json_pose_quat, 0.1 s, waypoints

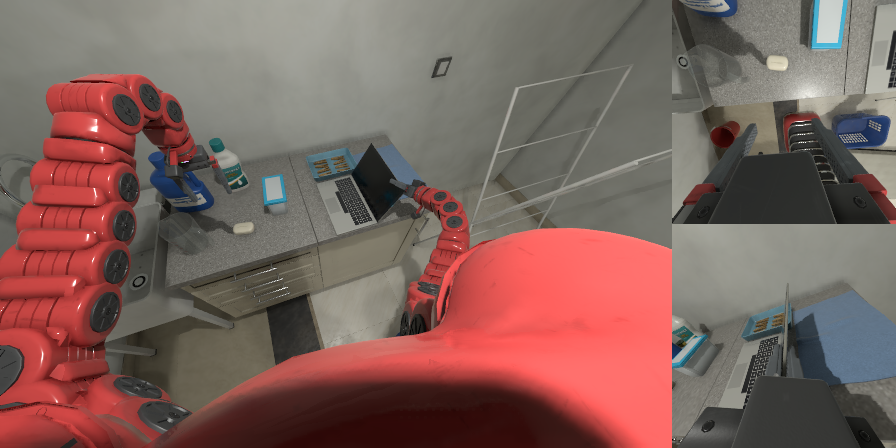R 684 -458 1039, 91 20 -37, 1 -89 -46, 6. L 654 168 1234, 0 0 -100, 0 -100 0, 80. Camera 151 -25 1706, 52 -18 -84, -33 -95 0
{"right": {"position": [0.684, -0.458, 1.039], "rotation": [0.199, -0.819, 0.123, -0.524], "gripper": 0.006}, "left": {"position": [0.654, 0.168, 1.234], "rotation": [0.000, -1.000, 0.000, 0.002], "gripper": 0.080}}

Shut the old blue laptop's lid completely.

{"right": {"position": [0.685, -0.423, 1.052], "rotation": [0.104, -0.838, 0.063, -0.532], "gripper": 0.003}, "left": {"position": [0.655, 0.169, 1.234], "rotation": [0.000, -1.000, 0.000, 0.001]}}
